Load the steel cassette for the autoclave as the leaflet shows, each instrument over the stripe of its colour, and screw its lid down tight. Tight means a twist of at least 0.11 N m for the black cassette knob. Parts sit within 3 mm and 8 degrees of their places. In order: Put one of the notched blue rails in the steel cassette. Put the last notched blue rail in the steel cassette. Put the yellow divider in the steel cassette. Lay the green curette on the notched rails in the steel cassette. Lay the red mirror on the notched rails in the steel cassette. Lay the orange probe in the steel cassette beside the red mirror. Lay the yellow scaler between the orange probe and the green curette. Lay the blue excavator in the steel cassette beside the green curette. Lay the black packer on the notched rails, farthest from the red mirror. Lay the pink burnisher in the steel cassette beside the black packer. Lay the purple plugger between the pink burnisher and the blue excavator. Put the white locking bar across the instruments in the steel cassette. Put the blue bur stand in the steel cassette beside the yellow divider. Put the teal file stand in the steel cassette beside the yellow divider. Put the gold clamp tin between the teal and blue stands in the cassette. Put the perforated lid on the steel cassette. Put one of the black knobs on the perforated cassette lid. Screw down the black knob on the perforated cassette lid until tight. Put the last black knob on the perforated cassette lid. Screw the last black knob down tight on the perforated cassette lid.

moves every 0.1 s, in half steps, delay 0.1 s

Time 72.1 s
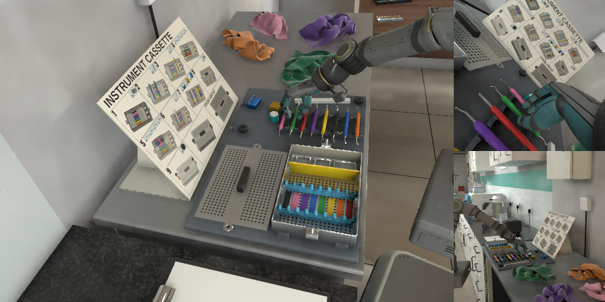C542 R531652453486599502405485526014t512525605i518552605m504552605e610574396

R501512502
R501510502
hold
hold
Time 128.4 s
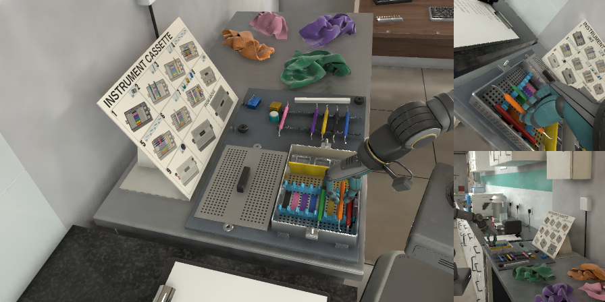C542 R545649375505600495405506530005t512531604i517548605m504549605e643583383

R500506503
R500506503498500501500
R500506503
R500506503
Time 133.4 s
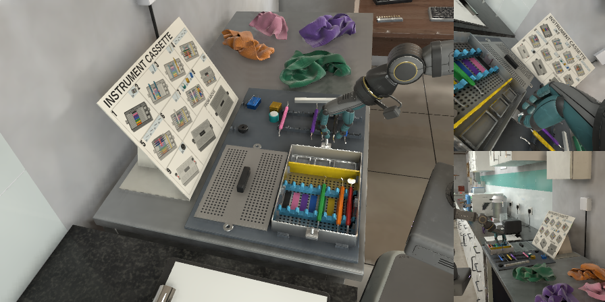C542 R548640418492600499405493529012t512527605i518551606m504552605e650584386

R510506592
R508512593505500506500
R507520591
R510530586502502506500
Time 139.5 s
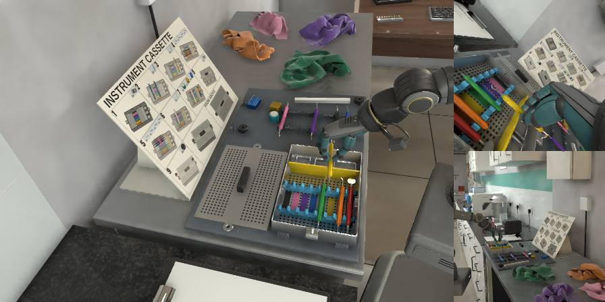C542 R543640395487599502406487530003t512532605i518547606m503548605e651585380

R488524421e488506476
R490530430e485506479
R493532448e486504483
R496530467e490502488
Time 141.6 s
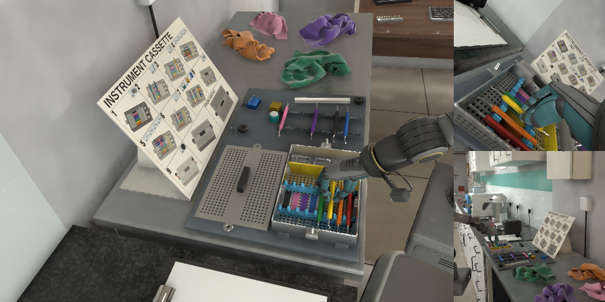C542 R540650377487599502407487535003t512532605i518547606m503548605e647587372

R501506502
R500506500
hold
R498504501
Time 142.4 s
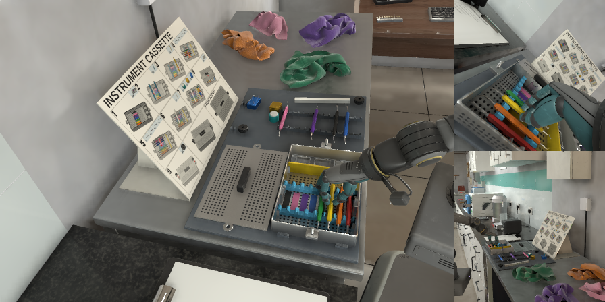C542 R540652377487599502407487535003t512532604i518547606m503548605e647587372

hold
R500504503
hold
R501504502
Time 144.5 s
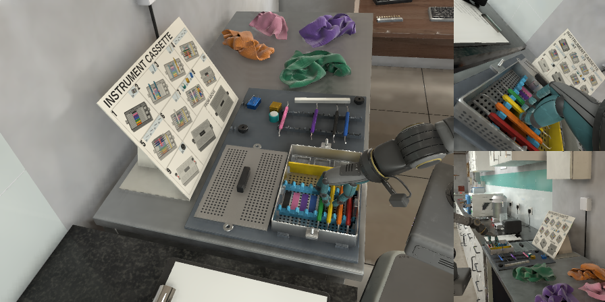C542 R540653377486599502407487535003t513532604i518547606m503548605e646588371

hold
hold
R501500502t501508497i499494497m500498499
R501498502t500503499i500498499m500499500
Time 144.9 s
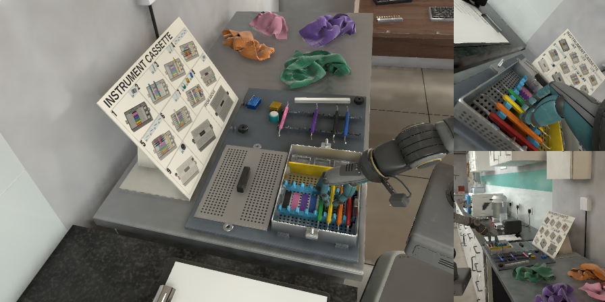C542 R540653376486599502407487535003t512532605i518547606m503548605e646588371

R500494503t500499500i500501500m500501500
R500492503t500498500i500501500m500501500
R498488501t500498500i500502500m500502500
R500486500t500498500m500502500
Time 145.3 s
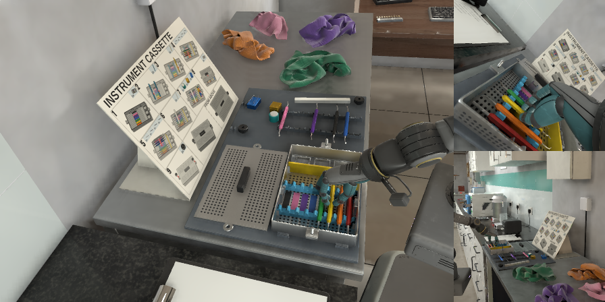C542 R540652377487599502407487535005t512531605i518548606m503549605e647588372

R500488500t500498500m500501500
Rt500498500i500501500m500499500
R500496503
hold
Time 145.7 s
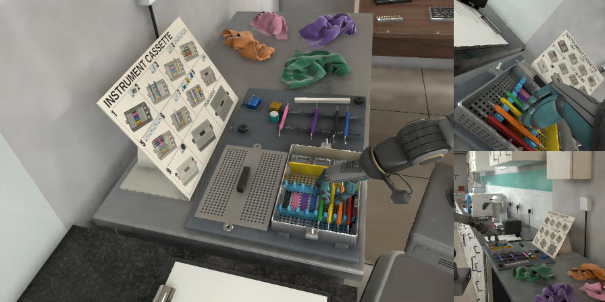C542 R541650376487599502407487535009t512529605i518550606m503550605e647588372

Rt501500500
hold
R500496503
R500482503e499482498
R500464503e499464498
R500448503e500450500
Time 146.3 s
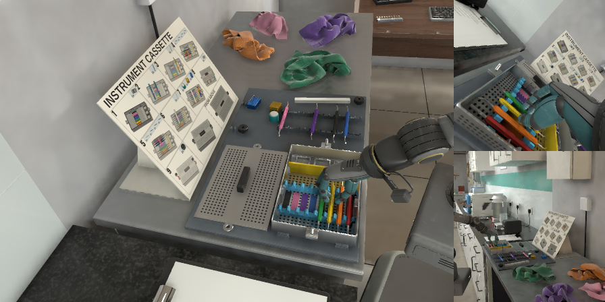C542 R540649376487599502407487535009t513528605i518550605m503549605e647587372

R500444503e500448500
R500446503e500448500
R500460503e499456498
Re499472498
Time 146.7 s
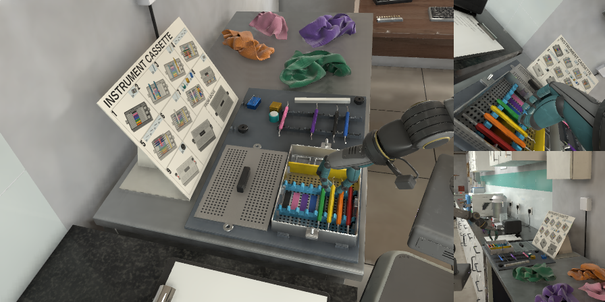C542 R540640376487599502407487535009t513528605i518550605m503549605e647578372

hold
hold
hold
R506498519t500498500i500502500m500503501
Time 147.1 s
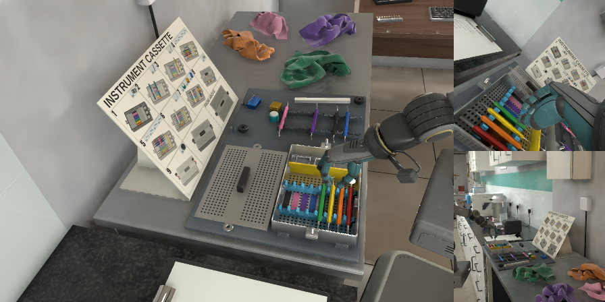C542 R541638376487599502407487535009t513528605i518550605m503549605e647575372

R511498538500498500500
R521498561m500502500
R526500580500496500500
R532500591
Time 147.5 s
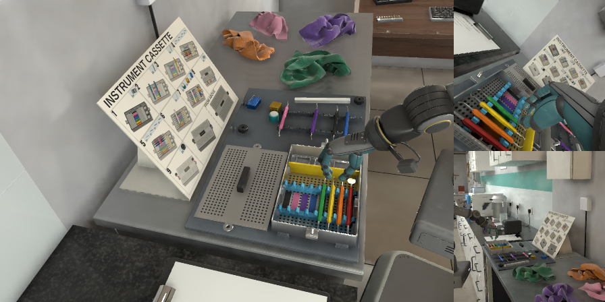C542 R543638383487599502407487534013t513526605i518552605m503552605e649574374

R533502595500496500500
R534502592
R534502592501498502500
R534502592503498500500
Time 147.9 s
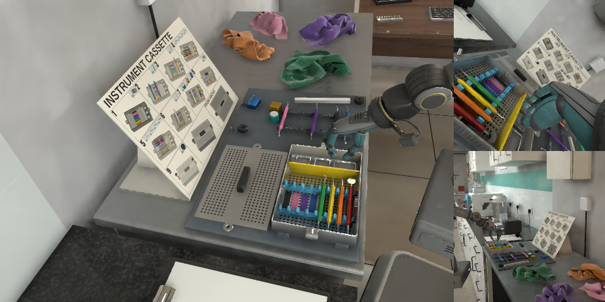C542 R548638398486599501406487532013t513526605i518552605m503552605e654574379

R534504592
R532508593502498499500
R532510596500498500500
R530512598500496500500
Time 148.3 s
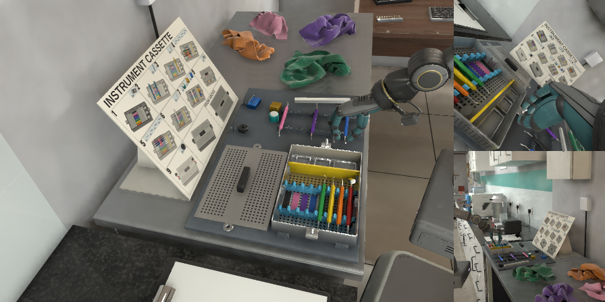C542 R554639414486599502406486531013t513526605i518552605m503552605e657573385

R530512598
R532512596
R533516595502498499500
R531528589
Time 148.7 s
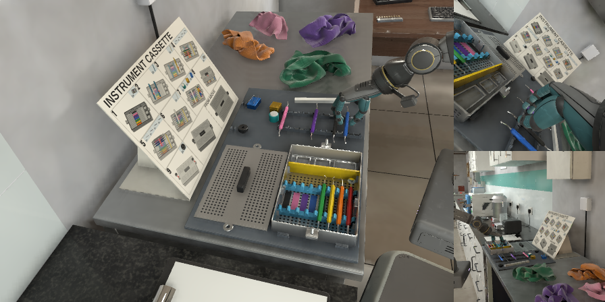C542 R559641430486599501405486529013t513526605i518552605m503552605e658573392

R528540579
R519546560
R511542538
R506528519
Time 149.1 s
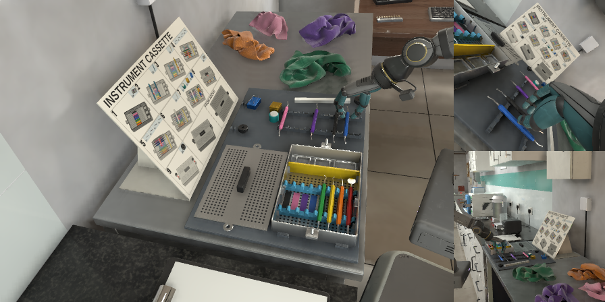C542 R564647442486599501405486528013t513526605i518552605m503552605e657572399

R502514509
hold
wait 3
R500504500
R500506500
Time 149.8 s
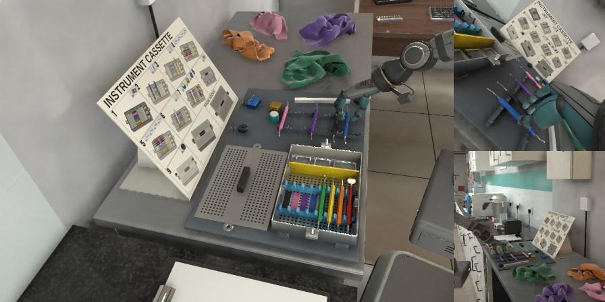C542 R564650444486599502405486528013t513526605i518552605m503552605e656572402

R499508498
R499508498
R499510498
R500510500
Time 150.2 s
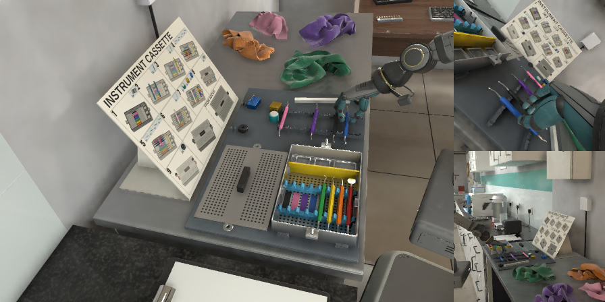C542 R564651443486599502405486528013t513526605i518552605m503552605e656572402

R498512501
R498512501
R498514501
R501512502
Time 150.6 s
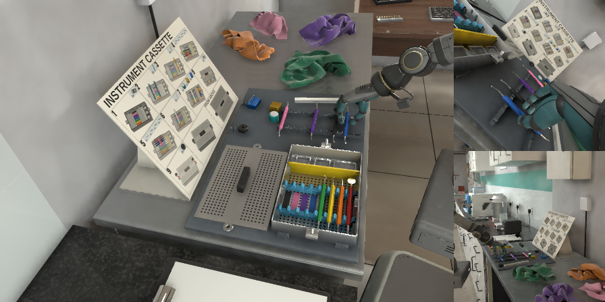C542 R564653443486599502405486528013t513526605i518552605m503552605e655572404

R501508502
hold
hold
R498500501
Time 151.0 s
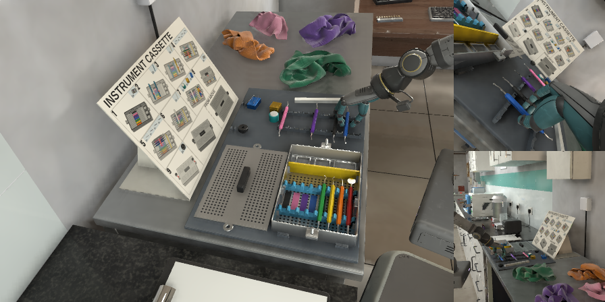C542 R564654443486599502405486528013t513526605i518552605m503552605e655572405

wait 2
Rt500506500i500494500m500495500
hold
Rt500506500i500494500m500495500
Rt500502499i500498499m500499500
Rt501507498i500496498m500499499
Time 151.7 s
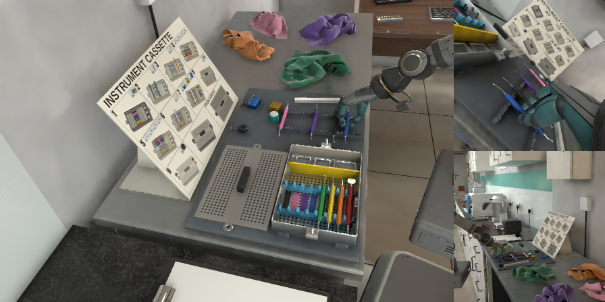C542 R564654443486599502405486528007t512529605i518548606m503548606e655572405

Rt501511496i500493497m501498498
Rt501513495i499492497m501497498
Rt501512496
Rm500496498
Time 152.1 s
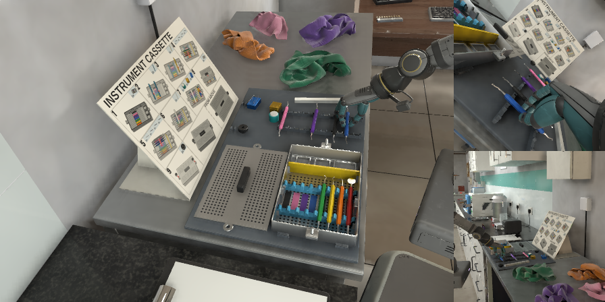C542 R564654443486599502405486528005t513531605i518548605m504549605e655572405

hold
hold
R500492503
R500484503
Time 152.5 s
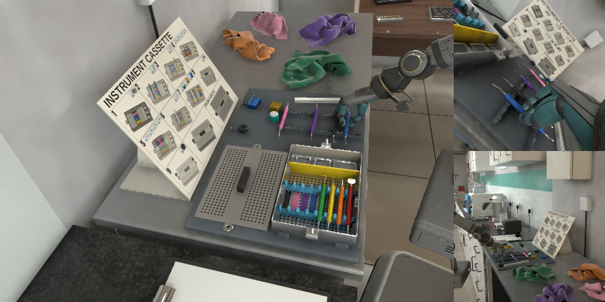C542 R564654443486599502405486528005t512531604i517548605m504548605e655572405

R498472501
R495464494
R486452480
R479446466499500496500
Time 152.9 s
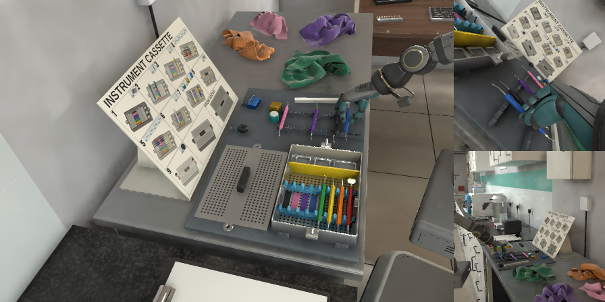C542 R564651443486599502405486528005t512531604i517548605m504548605e656572402

R472454448498502494500
R466468435496502493500
R460478429496502493500
R458482426496500493500
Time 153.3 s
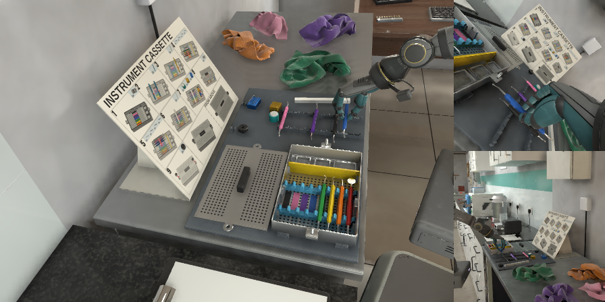C542 R560643435489599501405489529005t512531604i517548605m504548605e655571395

R458488426496500493500
R458494423496500493500
R458498423498500494500
R460498422498500494500
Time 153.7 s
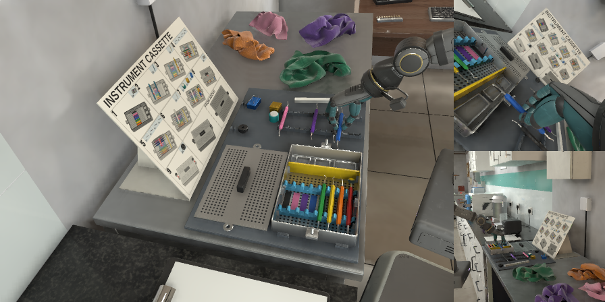C542 R553640422493600500405494530005t512531604i517548605m504548605e651571392

R461498423498500494500
R459498424496500493500
R458500426496500493500
R458500426496500493500
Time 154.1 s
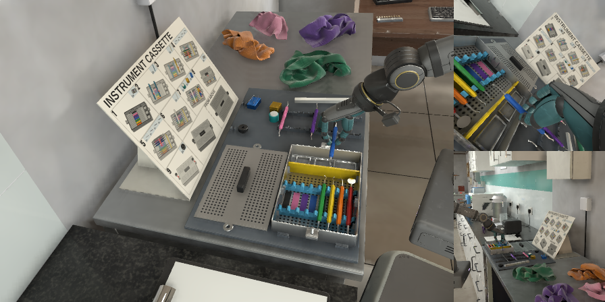C542 R546640409497600499405498530005t512531604i517548605m504548605e646570390

R456500424498500494500
R459502424498500494500
R458508423498500494500
R458516426496500495500
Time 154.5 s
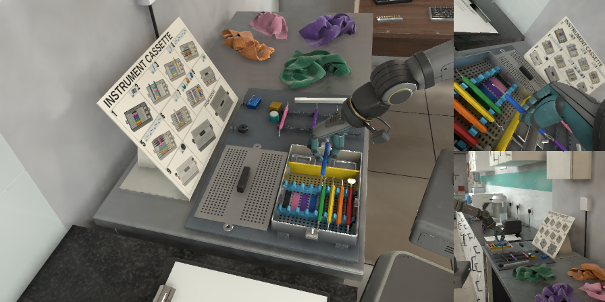C542 R539640396502600498405502530005t512531604i517548605m504548605e638569392

R460526432496500495500
R465532438
R475536453499500498500
R483532467
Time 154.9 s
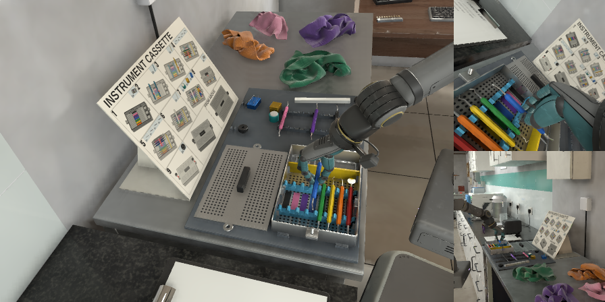C542 R532644383505600496405506530005t512531604i517548605m504548605e627570396

R491522484
hold
hold
hold
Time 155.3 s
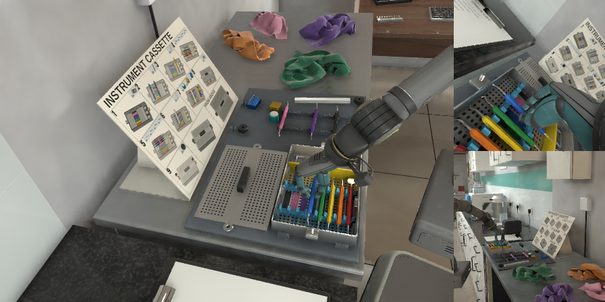C542 R530649379505600496405506530005t512531604i517548605m504548605e622571398

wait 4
R500498503
hold
hold
hold
R501502502
R503504503497500500500
R503506503497498500500
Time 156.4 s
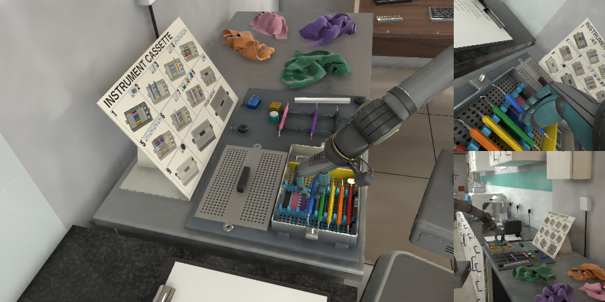C542 R530649379505600496405506530005t512531604i517548605m504548605e622571398

R503506503
R501506502498498501500
R500506503
R500506503
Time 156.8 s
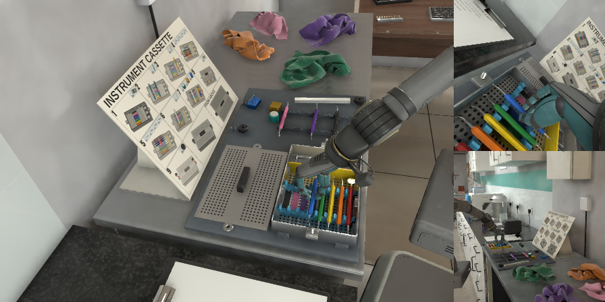C542 R531650379505600495405506530005t512531604i517548605m504548605e622570398

R500506503
R501506502t502512496m500497499
R501506502
R501506502
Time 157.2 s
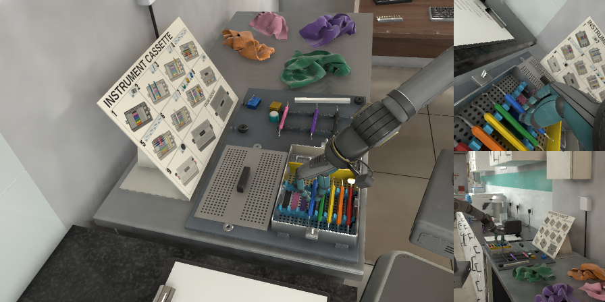C542 R531651379505600495405506529005t513531604i517548605m504548605e622571398

hold
R500504503
hold
R500504503
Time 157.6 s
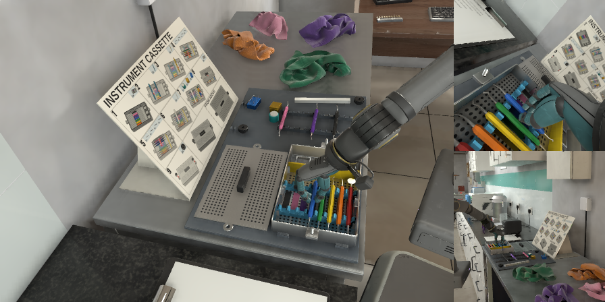C542 R531652379505600495405506529005t513531604i517548605m503548605e621571398

hold
R500504500
hold
R501504502
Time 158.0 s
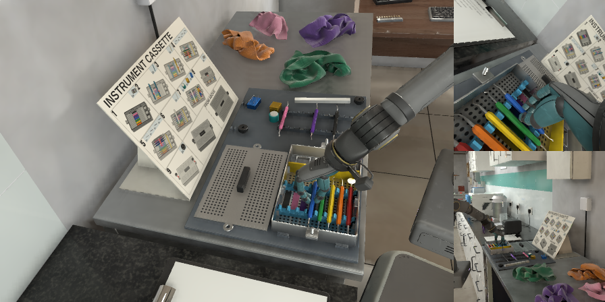C542 R531653379505600495405506529005t513531604i517548605m503549605e621571399

R500504503
R500504503
R500504503
R500504503
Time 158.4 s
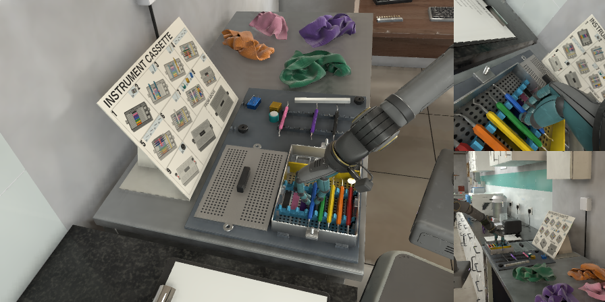C542 R531653379505600495405506529005t513531604i517548605m503549605e620571399

R500504503
R500504503
hold
R500500503
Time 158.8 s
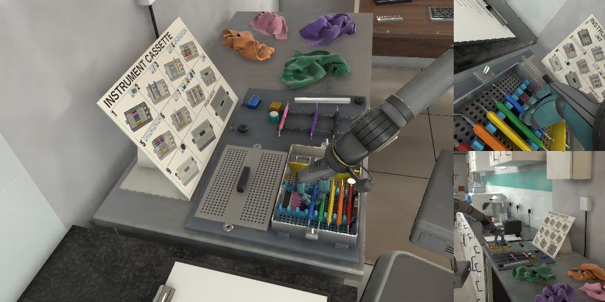C542 R531654379505600495405506529005t513531604i517548605m503548605e620571399

hold
hold
hold
hold
hold
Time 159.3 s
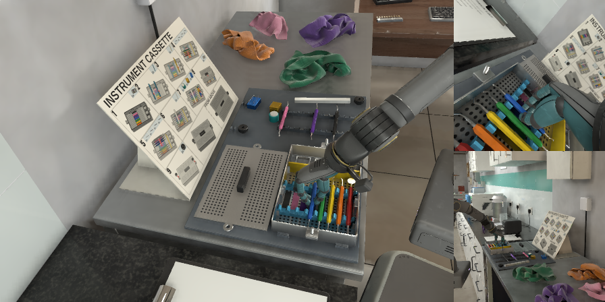C542 R531654379505600495405506529005t513531604i517548605m503548605e620571399

hold
hold
hold
hold
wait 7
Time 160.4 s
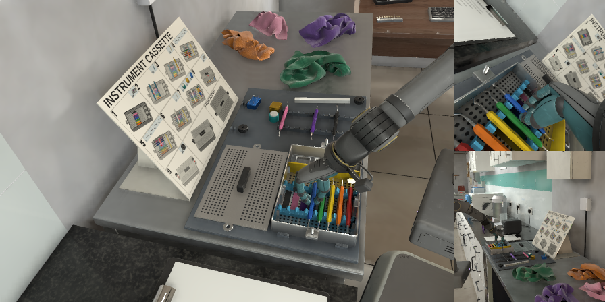C542 R531654379505600495405506529005t513531604i517548605m503548605e620571399

Rt501511496
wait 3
R500498503t500510497i500493498
R500496503t500505499i500497499m500499500
R498492504t500499500i500501500m500501500
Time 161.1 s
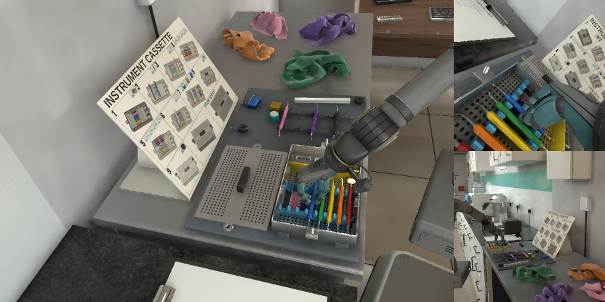C542 R531654379505600495405506529005t513531604i517548605m503548605e620571399

R498490504t500499500
R497488503t500498500i500502500m500502500
R498486501t500498500i500502500m500503500
R500480500m500501500
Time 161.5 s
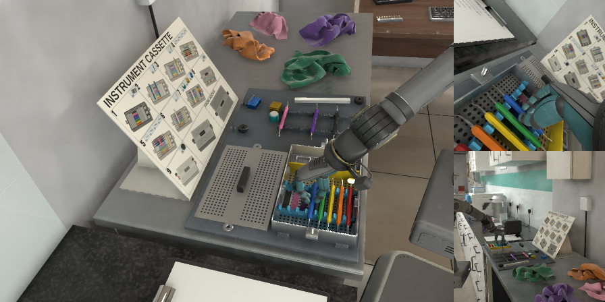C542 R530652379505600495405506529008t513529605i517549605m503550605e621571399

R501476502t500498500i500502500m500501500
R501480502t500499500
hold
R500496500
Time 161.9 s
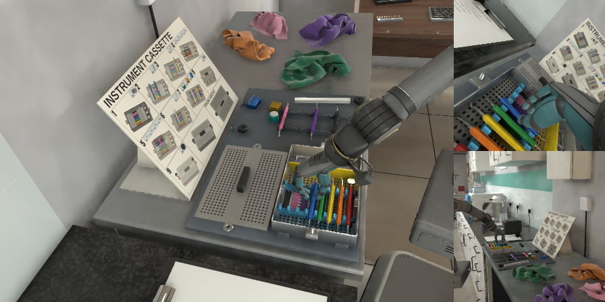C542 R530649379505600495405506529012t513527605i517551606m503551605e622570398

hold
hold
hold
R500484503499492498500t500499500i500501500m500501500
R500470506497484497500
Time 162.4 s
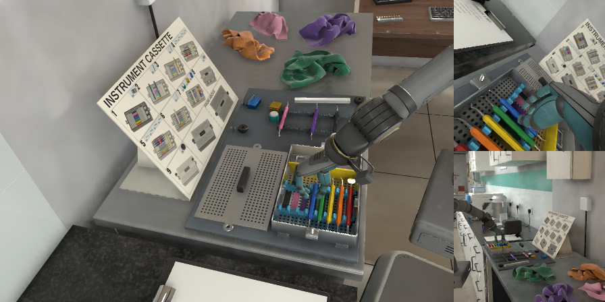C542 R530649379505600495405506529012t513527605i517552606m503551605e623570398

R503464513499472496500
R507470520502462493500
R509476526502456493500
R509480529501454492500
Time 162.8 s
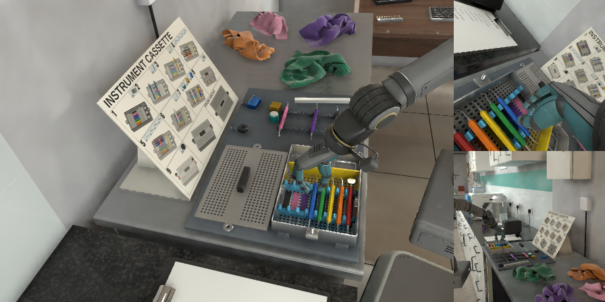C542 R531644381508600495402509516014t513526605i517553606m503552605e625570397

R510484533501454492500
R513488536502454493500
R514492538502454493500
R517494538502452493500
